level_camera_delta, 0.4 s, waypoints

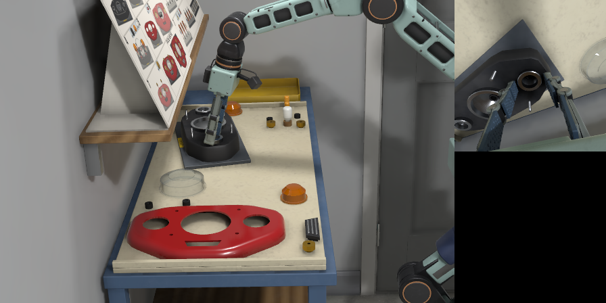R -72 721 1793, -25 97 6, -23 0 -97, 55. Base. Camera 809, -2 40 92, 100 5 0

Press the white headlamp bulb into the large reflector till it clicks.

R502484500500500500499
